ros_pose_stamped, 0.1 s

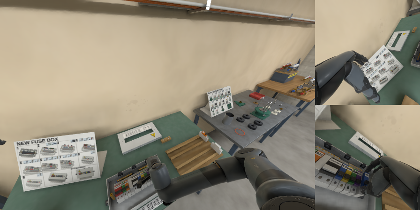R 430 -63 938, 3 -3 -100, 100 4 3, 23, tips 14 20 123, 26 74 125, 6 44 64, -14 42 56. L 430 465 1302, 0 0 -100, -97 26 0, 96, tips 17 13 122, 29 -106 123, 6 -107 125, -18 -107 121. Base. Head -14 34. Camera 136 -22 1605, 80 -20 -56, -25 -97 0
right_pose: {position: {x: 0.4305, y: -0.0628, z: 0.9384}, orientation: {x: 0.693, y: 0.721, z: 0.000, w: 0.021}}
right_gripper: {position: 0.0229}
right_thumb: {thumb_x: 0.0143, thumb_y: 0.0198, thumb_z: 0.1233}
right_index: {index_x: 0.0260, index_y: 0.0739, index_z: 0.1249}
right_middle: {middle_x: 0.0056, middle_y: 0.0444, middle_z: 0.0635}
right_ring: {ring_x: -0.0135, ring_y: 0.0424, ring_z: 0.0564}
left_pose: {position: {x: 0.4303, y: 0.4654, z: 1.3017}, orientation: {x: -0.609, y: 0.793, z: 0.001, w: 0.000}}
left_gripper: {position: 0.0960}
left_thumb: {thumb_x: 0.0169, thumb_y: 0.0127, thumb_z: 0.1219}
left_index: {index_x: 0.0291, index_y: -0.1060, index_z: 0.1235}
left_middle: {middle_x: 0.0056, middle_y: -0.1070, middle_z: 0.1246}
left_ring: {ring_x: -0.0180, ring_y: -0.1070, ring_z: 0.1210}
base: {forward: 0.0000, left: 0.0000, turn_left: 0.000}
head: {pan: -0.250, tilt: 0.599}

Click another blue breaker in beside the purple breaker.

right_pose: {position: {x: 0.4310, y: -0.0606, z: 0.9383}, orientation: {x: 0.696, y: 0.718, z: 0.001, w: 0.015}}
right_gripper: {position: 0.0081}
right_thumb: {thumb_x: 0.0192, thumb_y: 0.0419, thumb_z: 0.1182}
right_index: {index_x: 0.0240, index_y: 0.0525, index_z: 0.1190}
right_middle: {middle_x: 0.0056, middle_y: 0.0445, middle_z: 0.0634}
right_ring: {ring_x: -0.0135, ring_y: 0.0425, ring_z: 0.0563}
left_pose: {position: {x: 0.4302, y: 0.4654, z: 1.3016}, orientation: {x: -0.609, y: 0.793, z: 0.001, w: 0.000}}
left_thumb: {thumb_x: 0.0168, thumb_y: 0.0126, thumb_z: 0.1220}
left_middle: {middle_x: 0.0056, middle_y: -0.1069, middle_z: 0.1246}
base: {forward: 0.0000, left: -0.0001, turn_left: 0.000}
head: {pan: -0.251, tilt: 0.598}
